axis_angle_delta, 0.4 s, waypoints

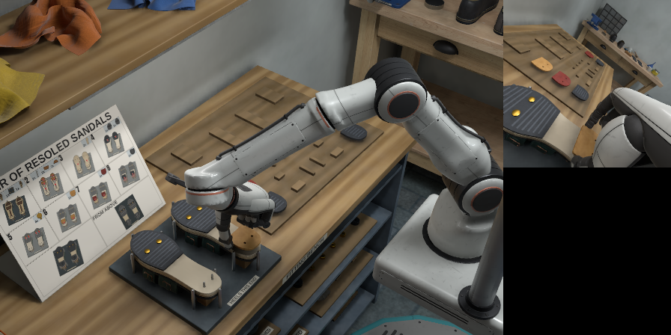R 476 318 926, 0 0 -100, 0 -100 0, 36, tips 21 27 177, 21 106 178, 9 64 89, -14 61 79, -31 59 72. Base. Camera -233 1222 2130, 45 -60 -66, -79 -61 2

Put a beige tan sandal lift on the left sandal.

position: 0.0 0.1 -0.6; gripper: 2.1; thumb: 0.2 2.2 -0.4; index: 0.3 -2.2 -0.4; middle: 0.0 -0.1 0.1; ring: 0.0 0.0 0.0; little: 0.1 0.0 0.1
base: 0.0 0.0 0.0
